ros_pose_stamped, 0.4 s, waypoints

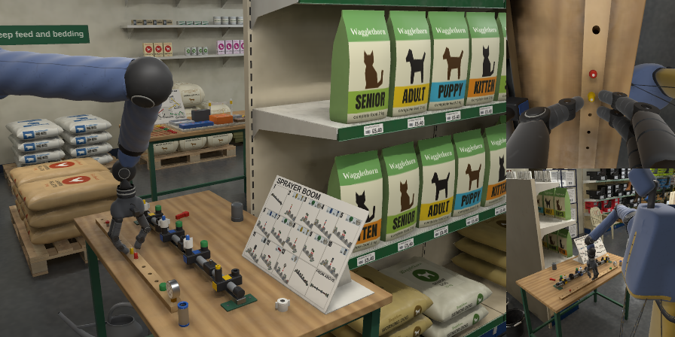R 367 -560 898, -1 0 -100, -73 69 1, 23, tips 0 -23 177, 15 22 178, -15 22 178. Base. Camera -946 -1317 1584, 93 23 -28, 24 -97 -1
pose: {position: {x: 0.3665, y: -0.5604, z: 0.8982}, orientation: {x: 0.395, y: -0.919, z: -0.003, w: 0.002}}
gripper: {position: 0.0226}
thumb: {thumb_x: 0.0000, thumb_y: -0.0230, thumb_z: 0.1766}
index: {index_x: 0.0152, index_y: 0.0223, index_z: 0.1777}
middle: {middle_x: -0.0152, middle_y: 0.0220, middle_z: 0.1779}
base: {forward: 0.0000, left: 0.0000, turn_left: 0.000}

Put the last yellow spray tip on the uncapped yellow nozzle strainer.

pose: {position: {x: 0.3662, y: -0.5609, z: 0.8939}, orientation: {x: 0.395, y: -0.919, z: -0.002, w: 0.000}}
gripper: {position: 0.0212}
thumb: {thumb_x: 0.0000, thumb_y: -0.0211, thumb_z: 0.1766}
index: {index_x: 0.0152, index_y: 0.0207, index_z: 0.1778}
middle: {middle_x: -0.0152, middle_y: 0.0198, middle_z: 0.1779}
